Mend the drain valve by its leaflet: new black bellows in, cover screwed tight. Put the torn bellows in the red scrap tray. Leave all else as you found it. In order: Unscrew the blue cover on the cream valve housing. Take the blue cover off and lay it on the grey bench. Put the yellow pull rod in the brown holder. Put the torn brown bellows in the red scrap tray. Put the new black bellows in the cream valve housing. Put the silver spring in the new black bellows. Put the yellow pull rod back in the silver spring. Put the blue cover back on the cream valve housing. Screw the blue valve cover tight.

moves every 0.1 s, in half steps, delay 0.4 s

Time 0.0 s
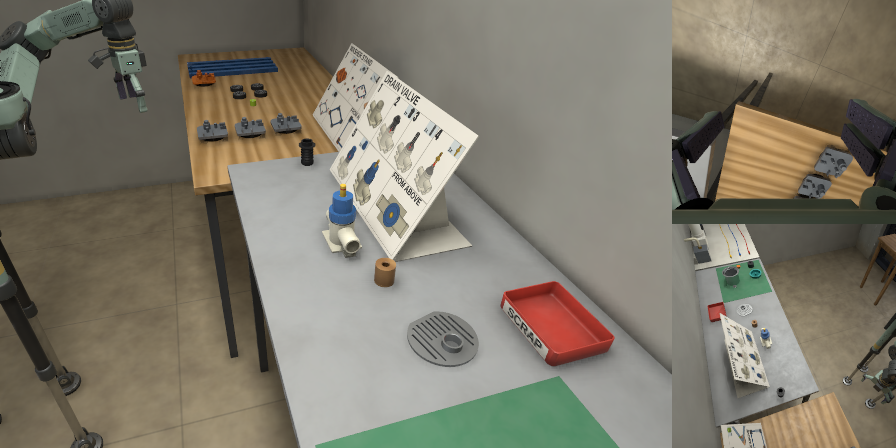C534 R362612562500600500440500580120e282581591

hold
E509504
E532514
E565528
E599542
E625553
E638559
E638559
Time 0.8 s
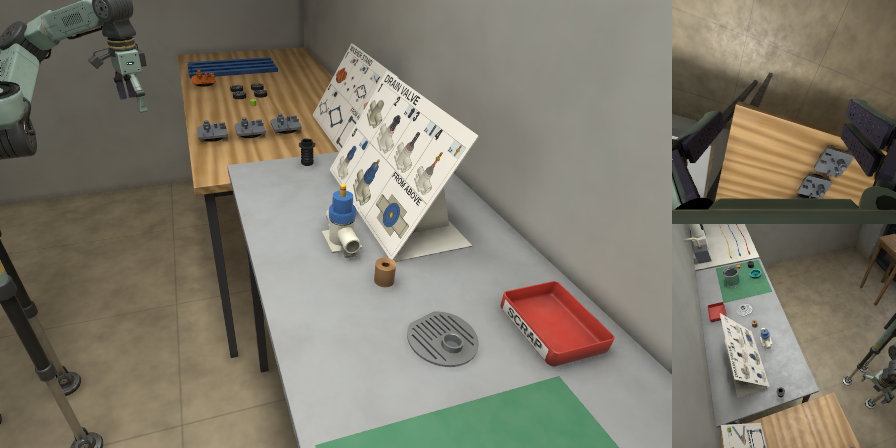C534 R362612562500600500440500580120e282581591

E621552
E591539
E554524
hold
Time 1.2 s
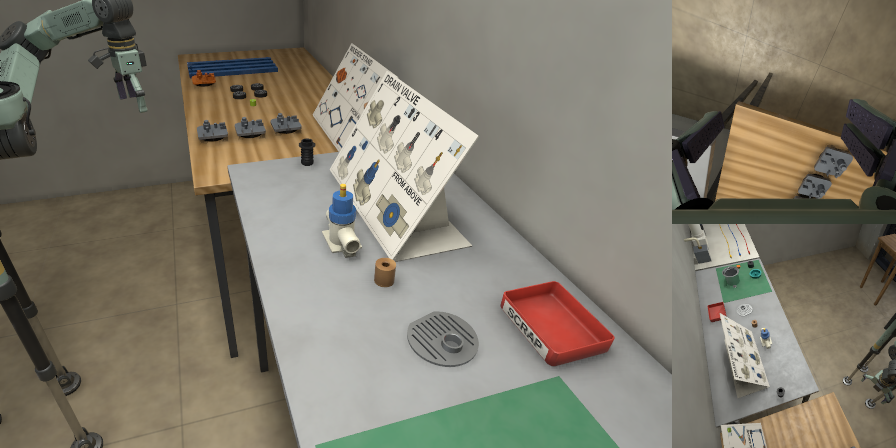C534 R362612562500600500440500580120e282581591

hold
hold
hold
hold
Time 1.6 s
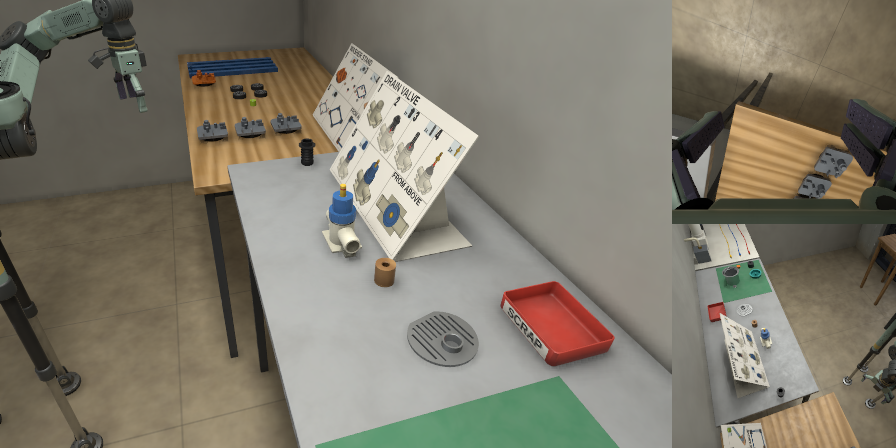C534 R362612562500600500440500580120e282581591

hold
R504488500500506500460e497478491
R509472501500512500460e498462484
R513456501500518500460e510462488
R515448503500522500460e524476496
R513454501500524500460e528488501
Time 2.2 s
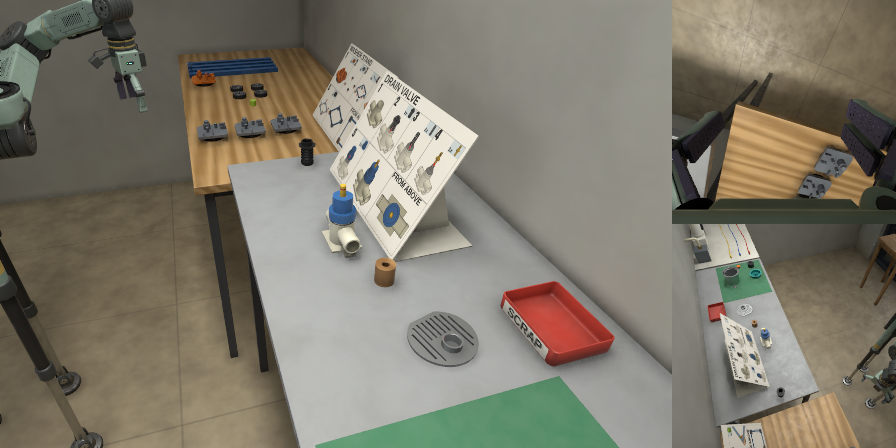C534 R362612562500600500440500580120e282581591

R509468501500524500500e524498504
R506480502500522500500e517500504
R504488500500516500500
hold
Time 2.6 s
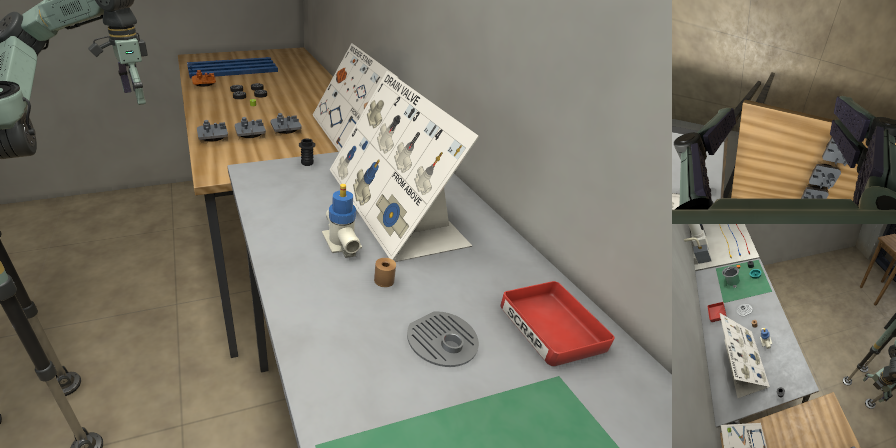C534 R364604563500600500450500587097e284575589

hold
hold
hold
B501498500
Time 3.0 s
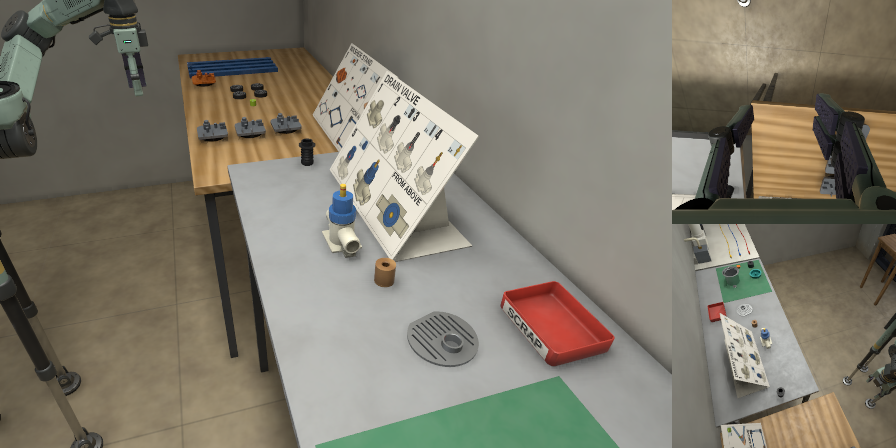C534 R366599563500600500464500593066e288574590

B501495500
R502500501 B502491500
B503488500
B504486500
B504483500
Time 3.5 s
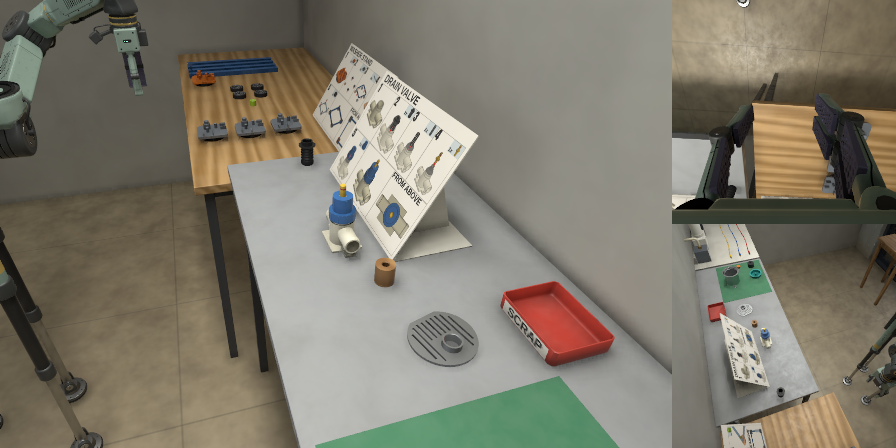C534 R366598562500600500465500594066e288574590

B505481500
B505478500
B506476500
B507473500
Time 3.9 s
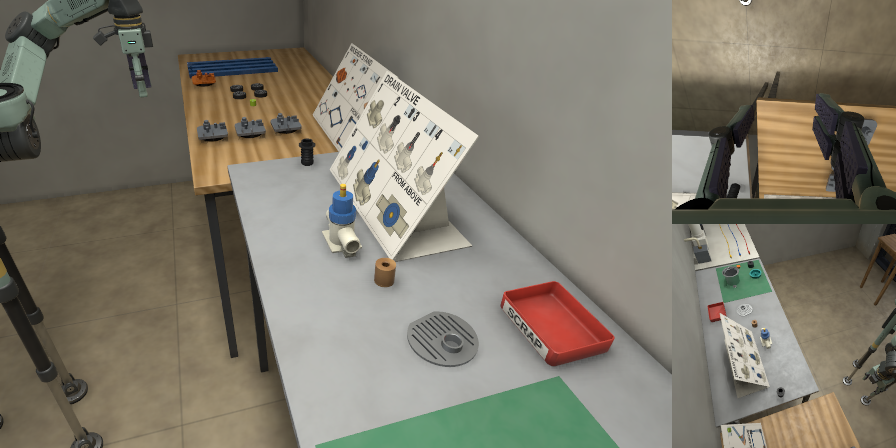C534 R371598559500600500465500594066e292574587

B508471500
B508468501
B508467501
B509465500
